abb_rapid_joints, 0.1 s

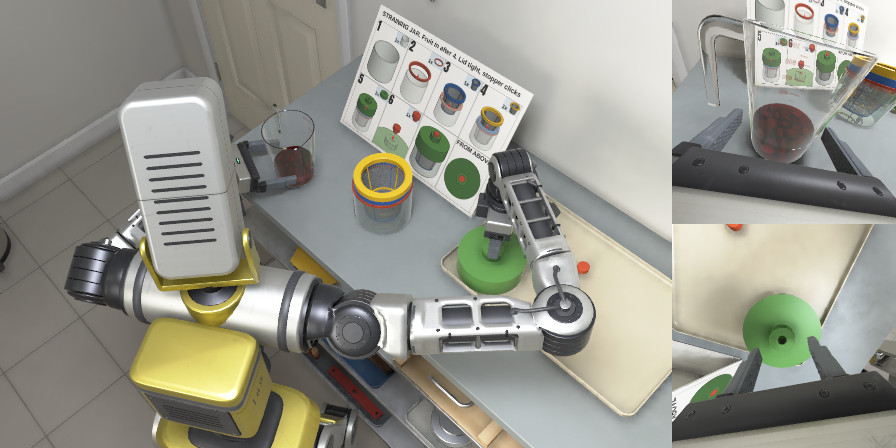R joints -46 98 49 108 96 -90 -64, 371 -414 113, 0 0 -100, -100 3 0, 64. L joints 22 33 -29 100 80 -36 139, 532 79 50, 57 -78 -26, -81 -59 0, 110. Torso joints 423. Base. Camera -415 -371 1229, 55 20 -81, 24 -97 -7
T_ROB_R: MoveAbsJ [-46.4,98.4,49.0,108.2,96.2,-90.5,-63.9], vmax, fine, tool0;
T_ROB_R: g_MoveTo 64.3;
T_ROB_L: MoveAbsJ [22.0,32.7,-28.8,100.1,79.9,-36.3,138.9], vmax, fine, tool0;
T_ROB_L: g_MoveTo 110.0;
Set_torso [423.3];
Set_base [0.0,0.0,0.0];

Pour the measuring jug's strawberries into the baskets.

T_ROB_L: MoveAbsJ [23.7,30.3,-30.2,97.5,78.5,-36.1,138.9], vmax, fine, tool0;
